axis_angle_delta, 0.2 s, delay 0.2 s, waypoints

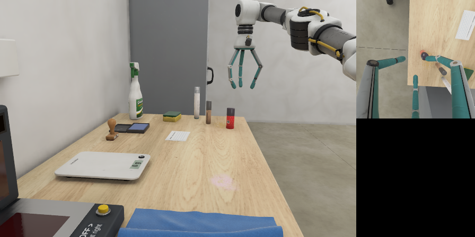R 34 -916 184, 0 0 -100, 72 -70 0, 66, tips 0 -39 200, 34 19 200, -34 20 200. Base. Camera 526 180 314, -19 -95 -23, -98 20 1

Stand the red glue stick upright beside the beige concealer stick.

position: -0.1 0.2 0.0; rotation: 0.01 0.56 0.83 0.6; gripper: 6.6; thumb: 0.0 0.0 0.0; index: -0.1 0.0 0.0; middle: 0.0 0.0 0.0
base: 0.0 -0.1 0.0
